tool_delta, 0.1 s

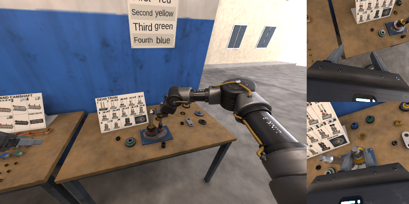R 57 445 613, -13 71 69, 98 0 19, 32. L -495 334 278, 14 77 63, 98 0 -21, 80. Base. Head -11 30. Camera 1450, 0 50 87, 100 0 0

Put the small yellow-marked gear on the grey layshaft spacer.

R470499530500500500480 L500500500 B500500500
